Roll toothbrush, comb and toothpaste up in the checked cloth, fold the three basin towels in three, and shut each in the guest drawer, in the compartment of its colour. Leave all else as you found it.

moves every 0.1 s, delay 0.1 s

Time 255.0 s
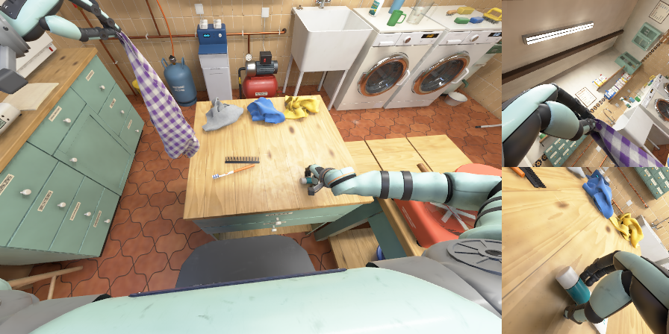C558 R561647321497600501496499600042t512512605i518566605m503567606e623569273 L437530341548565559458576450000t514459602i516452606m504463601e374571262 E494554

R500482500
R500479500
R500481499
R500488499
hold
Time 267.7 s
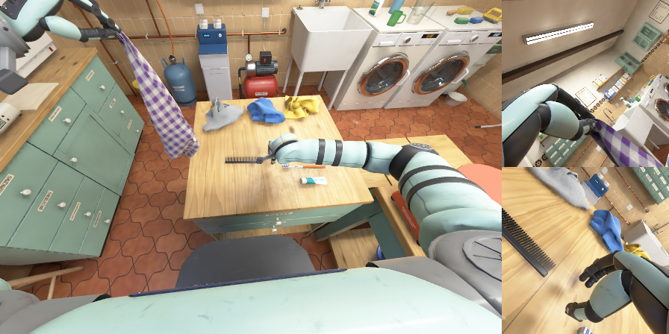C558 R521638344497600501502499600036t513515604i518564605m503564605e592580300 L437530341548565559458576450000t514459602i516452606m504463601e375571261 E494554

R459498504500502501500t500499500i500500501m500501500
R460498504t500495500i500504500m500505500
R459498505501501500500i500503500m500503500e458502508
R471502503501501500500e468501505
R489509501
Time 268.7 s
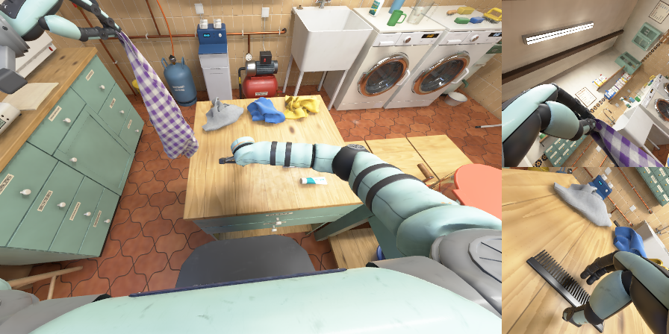C558 R494645347497600501505499600048t512509605i518569605m503570605e564587304 L438530340548565559458576450000t514459602i516452606m504463601e375571261 E494554

R500504500
R501503500
hold
hold
Ri500501500
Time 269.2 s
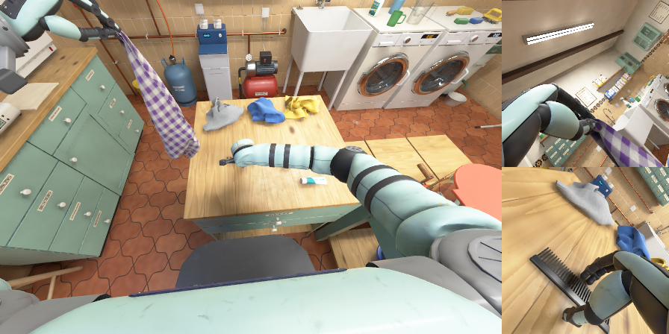C558 R494647348497600501505499600048t512509604i518569605m503569605e564588304 L438530341548565559458576450000t514459602i516452606m504463601e375571262 E494554

hold
Rt501501500
Rt501503500i500498500m500498500
Rt500506500i500495500m500495500
hold
Ri500495500m500495500
Ri500495500m500495500
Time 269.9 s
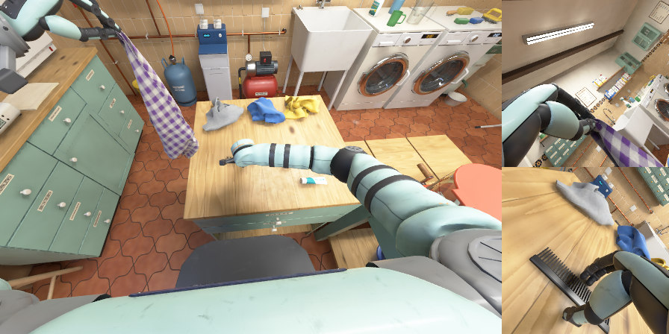C558 R494647348497600501505499600044t512510604i518567605m503566605e564588304 L438530341548565559458576450000t514459602i516452606m504463601e375571262 E494554

Rt500505500i500495500m500495500
Ri500495500m500495500
Rt500505500i500495500m500495500
Ri500495500m500495500
R501501499t500505500i500494500m500495500
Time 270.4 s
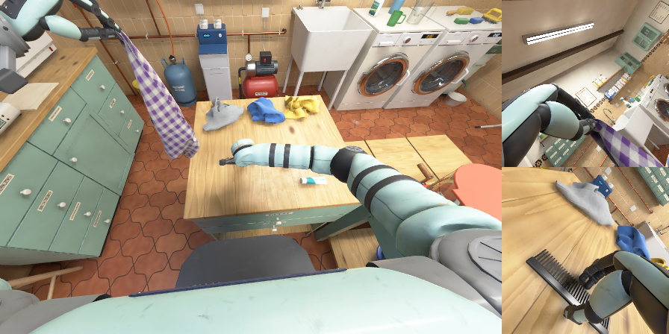C558 R494647348497600501505499600036t512512605i518563606m504559605e564588304 L438530341548565559458576450000t514459602i516452606m504463601e375571262 E494554

R501499499t500506500i500494500m500495500
R501497498t500501500i500494500m500501500
R501495498i500494500m500501500
R501494499i500494500
R502493499i500493500
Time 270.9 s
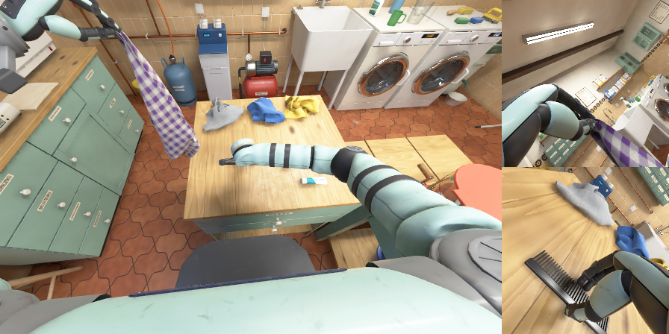C558 R494646347497600501505499600029t512514605i518556606m503557605e564587304 L438530340548565559458576450000t514459602i516452606m504463601e375571261 E494554

R503493499i500493500
R503494500i500493500
R504494500i500493500
R504494500t500504500i500496499m500499500
R503494500t501510498i499495497m500496499
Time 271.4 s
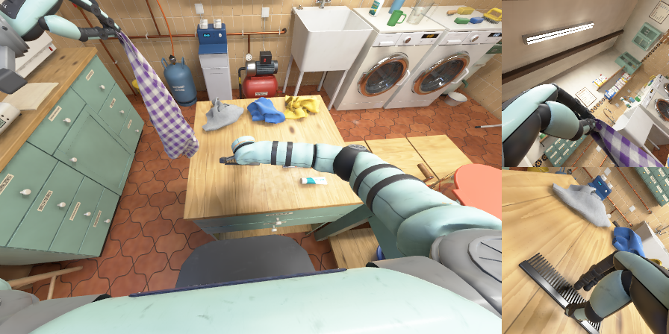C558 R495644347497600501505499600025t512514605i518546606m503557605e566587304 L438530340548565559458576450000t514459602i516452606m504463601e375571261 E494554

R502496499t500505500i500496499m500496500
Rt500506500m500495500
Rt500504501m500496501
Rt500505500m500495500
Rt500506500m500494500
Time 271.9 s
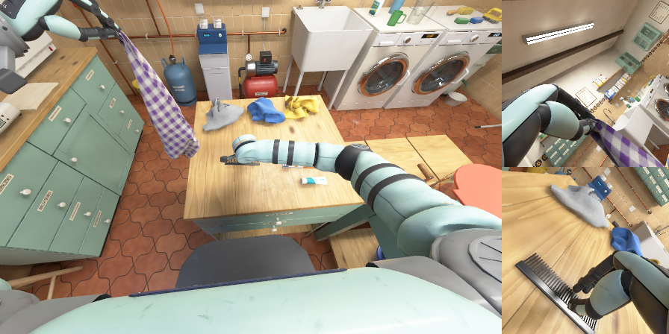C558 R496643348497600501505499600012t513522605i518542605m503552605e566586304 L438530340548565559458576450000t514459602i516452606m504463601e375571261 E494554

Rt500506500m500494500
Rt500506500m500494500
Rt500503500i500504501m500501500
R500499499t500499500i500512501m500506500
Rt500502500i500507501m500502500
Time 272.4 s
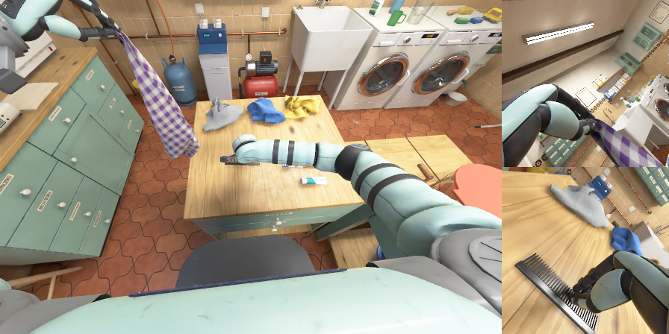C558 R496643348497600501505499600001t513530605i518542605m503544606e566586304 L438530340548565559458576450000t514459602i516452606m504463601e375571261 E494554

R499500498t500497500i500508499m500506500
R499500498t500499500i500502499m500501500
R499500499t500494499i500506499m500506499
R499500499t500499500i500502500m500501500e497497502
R500500498t500495500i500506500m500506500
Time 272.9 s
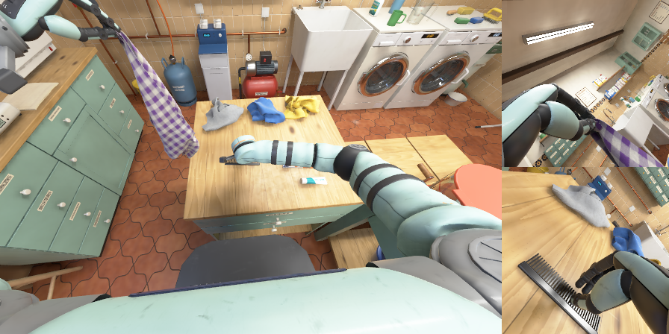C558 R495643347497600501505499600010t513528605i518551605m503551605e565587304 L438530340548565559458576450000t514459602i516452606m504463601e375571261 E494554

R500501498t500490500i500509500m500510500
R500503499t500485500i500514500m500515500
R501506499
R501506499
R501503499
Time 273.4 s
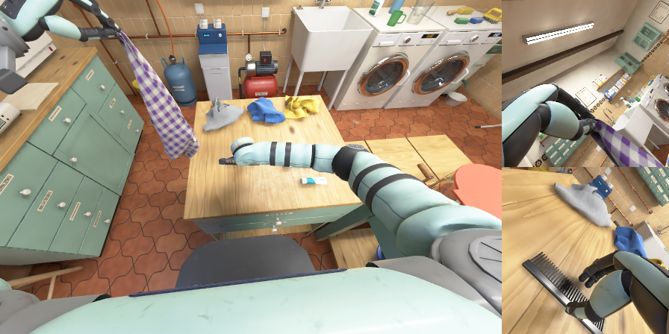C558 R494646347497600501505499600038t513514605i518565605m503565605e565587304 L438530340548565559458576450000t514459602i516452606m504463601e375571261 E494554

R502502499
R501502499
R501501500
R501501499
hold
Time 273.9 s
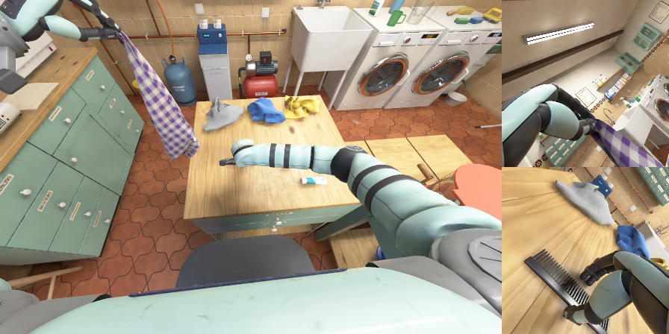C558 R494647347497600501505499600043t513511604i518567605m503567605e564587304 L438530340548565559458576450000t514459602i516452606m504463601e375571261 E494554

Ri500501500
hold
Rt500502500i500499500m500499500
Rt500506500i500497500
Rt501512499i499493500m500496500
Rt501518497i499489498m500494499
Rt501518497i499489498m500494499
Ri500491498m500494499
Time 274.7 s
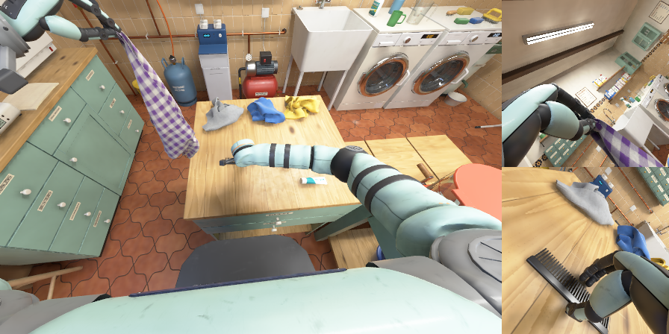C558 R494647347497600501505499600032t513519604i517563605m503564605e564587304 L437530341548565559458576450000t514459602i516452606m504463601e375571262 E494554

Rt500502500i500496500m500498500
hold
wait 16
R501497499
R501494499
R503493499t501505500i500496500m500497500
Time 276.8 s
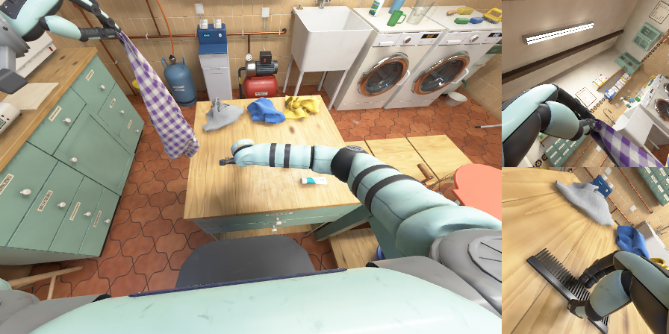C558 R494647347497600501505499600027t513521604i517560605m503561605e564587304 L438530341548565559458576450000t514459602i516452606m504463601e375571261 E494554

R504493500i500497500m500497500
R504492500t500505500i500497500m500497500
R504492499t499498501i500499501m500499501
Ri501500500
Rt500505499i500495499m500498500
